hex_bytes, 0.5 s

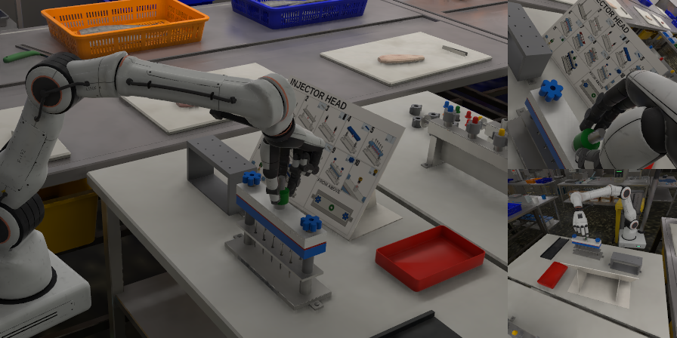R 86 754 1357, 0 100 1, 45 -1 89, 24, tips 22 41 176, 34 86 178, 9 88 178, -14 61 80, -31 60 72. Base. Camera 1811, 2 46 89, 100 -4 0

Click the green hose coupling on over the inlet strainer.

815804897800800800EF4800800800800800800800800800800800800800800800800800800
